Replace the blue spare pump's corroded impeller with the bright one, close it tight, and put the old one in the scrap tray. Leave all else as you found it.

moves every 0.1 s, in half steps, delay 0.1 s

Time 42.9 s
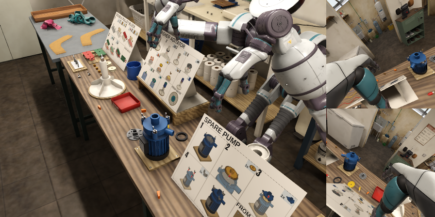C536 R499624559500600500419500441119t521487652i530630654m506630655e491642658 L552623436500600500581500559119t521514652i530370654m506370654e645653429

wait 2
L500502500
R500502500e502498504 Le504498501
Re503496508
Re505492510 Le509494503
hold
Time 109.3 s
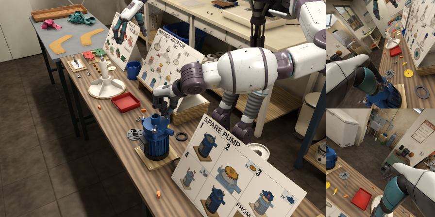C536 R459624573500600500419500441119t521487652i530630654m506630654e473595701 L497662470493600505582509443000t521452653i525432655m509446584e631592453

L500476500m500499498
hold
hold
L500502500
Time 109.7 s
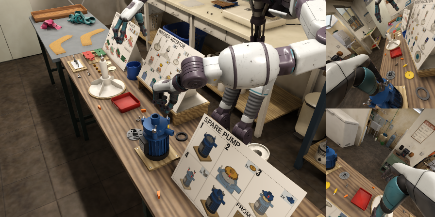C536 R459624573500600500419500441119t521487652i530630654m506630655e473595701 L497658470493600505582509443000t521452653i525432655m509445582e631589453

hold
L494488506500498500500
L483468517500496500500
L463476536500494500500
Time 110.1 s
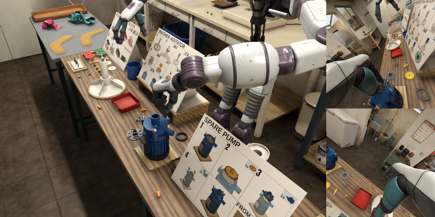C536 R459624573500600500419500441119t521487652i530630654m506630654e473596701 L496657470493600505582509444000t521452653i525432655m509445582e631589453

L443516554500490500500e451496508
L434554564500488500500t501493498i501507498e437508512
L431564567499486501500e434512515
L434568567499486501500t501492498i501508498m500500499e431516517
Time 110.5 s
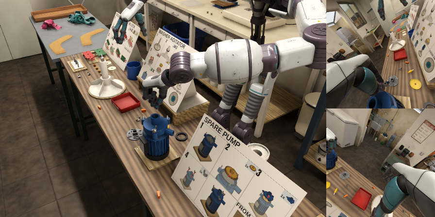C536 R458624573500600500419500441119t521487652i530630654m506630655e473596701 L483663483493600504587508451000t521452653i525432655m509445582e618589455

L435566565499486501500t501491497i501509497m500500498e430516522
L435566563499484501500t502490497i502510497e427518525
L434568564499484501500t502489496i502511496m500499498e424518530
L434570564500484503500t502487496i502512496e423520535
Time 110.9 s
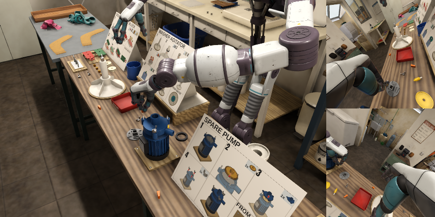C536 R459624573500600500419500441119t521487652i530630654m506630655e473596701 L470677497493600503592508460000t521451653i525433655m509445580e602593460

L432570563500484503500e422522539
L434572561499486501500e421528543
L435572563499486501500e422534547
L439570558497488503500e431538550
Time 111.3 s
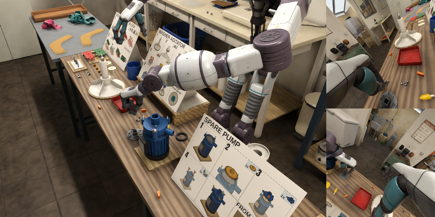C536 R459624573500600500419500441119t521487652i530630654m506630655e473595701 L457690508493600503595508469000t521451653i525433655m509444579e590597467

L449576551499490501500e439544553
L461574538499492501500e455546545
L476566519499494501500e473542532
L492554506e486534520
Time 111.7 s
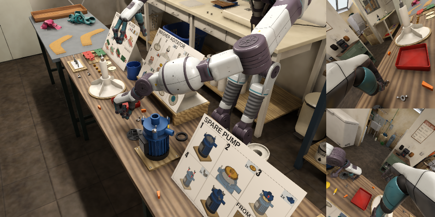C536 R458624573500600500419500441119t521487652i530630654m506630654e473595701 L447704518493600503597508475000t521451653i525433655m509444579e577605477

L499540499e496524513
L499520499t502490497i502511496e499512507
Lt501494498i501507497
Lt501495498i501506498m500501501
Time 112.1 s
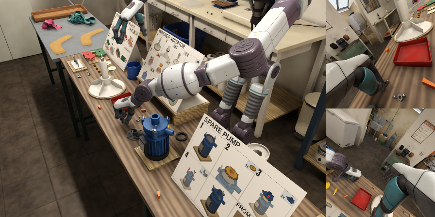C536 R459624573500600500419500441119t521487652i530630654m506630655e473595701 L447711518492600502597508476000t521451653i525433655m509444579e575610481

L500502500m500501502
hold
Li501506498
Lt501495499i501504499
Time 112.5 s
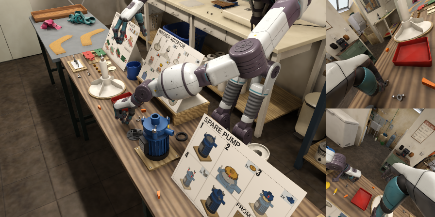C536 R459624573500600500419500441119t521487652i530630654m506630655e473595701 L447711518492600502597508476000t521452653i525432655m509445581e575611481

Lt500499500i500501500
L500500500t500501500i500499500
hold
Lt500501500
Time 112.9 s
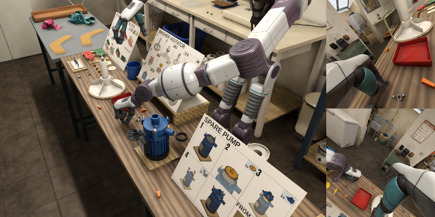C536 R459624573500600500419500441119t521487652i530630654m506630655e473595701 L447711518492600502597508476000t521453653i525431655m509445581e575610481

Lt500501500i500499500
Lt500504500i499497500
Lt501508500i499492499m500501503
Lt501512500i499491500m500501507
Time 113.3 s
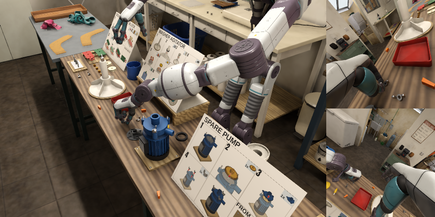C536 R459624573500600500419500441119t521487652i530630654m506630655e473595701 L447711518492600502597508476000t521456653i524428655m509445581e575610481

Lt500512500m500500506
Lt500509500i499497500m500500503
Lt500506500m500500503
Lm500500503
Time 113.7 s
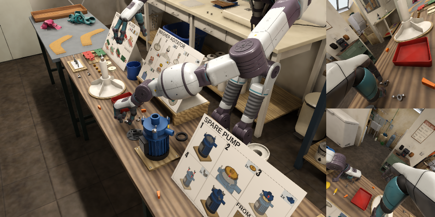C536 R459624573500600500419500441119t521487652i530630654m506630655e473595701 L447711518492600502597508476012t521466653i523421655m509446588e575610481

Lt500502500
Lt500501501m500500503
Lt500500501m500500503
L500498500t500499501
L500484500t500498501
L499464499
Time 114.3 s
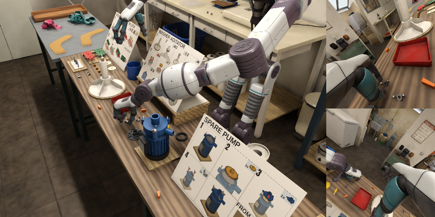C536 R459624573500600500419500441119t521487652i530630654m506630654e473595701 L447711518492600502597508476013t521466653i523421655m509446592e575610481

L500436497500498500500t500497500
L501418499500496500500e511452477
L500400500501494501500t500498499e512442476
L500394497500494500500e512438476
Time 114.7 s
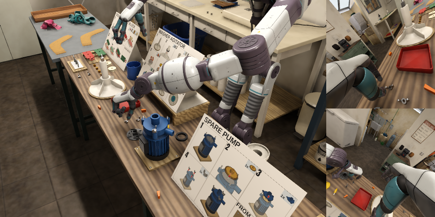C536 R459624573500600500419500441119t521487652i530630654m506630654e473595701 L447699518492600502597509477010t521464654i523421655m509446593e577604477

L501390496500492500500e514438477
L508394488501492499500e519442477
L519402468501490499500e533444471
L531414447501490499500e546450466
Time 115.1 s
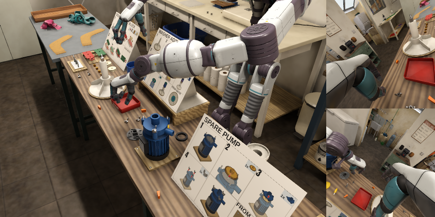C536 R459624573500600500419500441119t521487652i530630654m506630655e473595701 L447677517491600501598509483009t522462653i523421655m509446593e580592472

L543440425501490499500e558464462
L550458412500490500500e564472461
L553470407499490499500e568478463
L553472407501490499500e568482468
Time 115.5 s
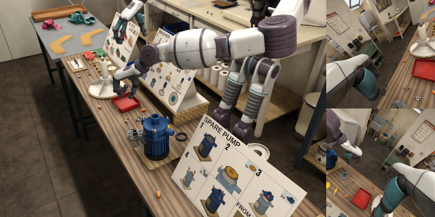C536 R459624573500600500419500441119t521487652i530630654m506630654e473595701 L456663502491600501599509490009t522462653i523421655m509446593e592583464

L553470407501488499500e569482471
L554472405500488500500e569482474
L555478407499490499500e567486476
L554474405500490500500e566486480
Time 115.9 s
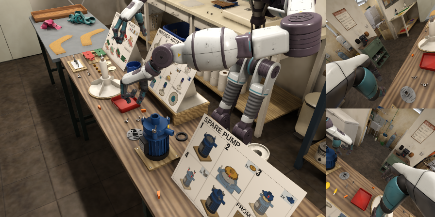C536 R459624573500600500419500441119t521487652i530630654m506630655e473595701 L467657483491600500600509499009t522462653i523421655m509446593e607580458

L554472405501490499500e565486484
L554474405501490499500e562488487
L553480409499492499500e556492487
L549488417499492499500e551496490
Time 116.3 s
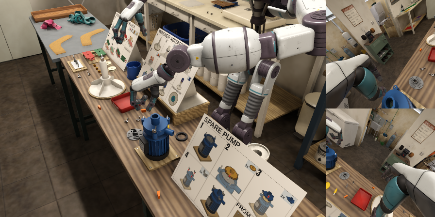C536 R459623573500600500419500441119t521487652i530630654m506630654e474595701 L478651463491600500599509506009t522462653i523421655m509446593e621577454

L538508434500494500500e537506493
L523526453500496500500e523510497
L512540478
L503532491500498500500
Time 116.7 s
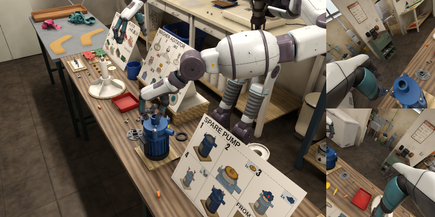C536 R459623573500600500419500441119t521487652i530630654m506630654e473595701 L487653449491600499599509510009t522462653i523421655m509446593e629577452

L499512499
hold
hold
hold
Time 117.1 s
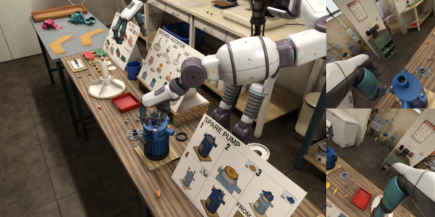C536 R458624573500600500419500441119t521487652i530630654m506630655e473596701 L487657448491600499599509511009t522462653i523421655m509446593e629579452

L496508502500516500500
L493514502500532500500
L492518500500538500500
L494516500500540500500
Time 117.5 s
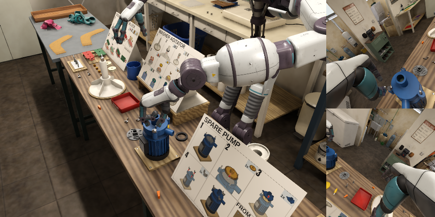C536 R459624573500600500419500441119t521487652i530630654m506630654e473596701 L486658448491600500600509500009t522462653i523421655m509446593e628582453

L496516502500540500500
L496518502500538500500
L497524500500524500500
L499530501500512500500e486516506
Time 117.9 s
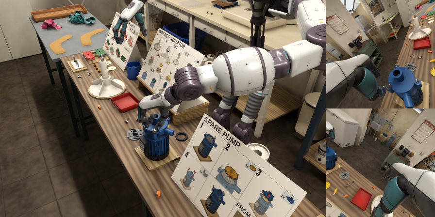C536 R459624573500600500419500441119t521487652i530630654m506630655e473596701 L485661448491600502596509472009t522463653i523421655m509446593e623590454

L500522500
L499506499500500500500
hold
hold
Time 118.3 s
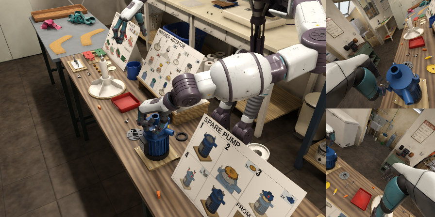C536 R459624573500600500419500441119t521487652i530630654m506630655e473595701 L485666448492600503594509467009t522462653i523421655m509446593e621592455

Li500501500
Lt500496500i501505500
hold
Li501505500
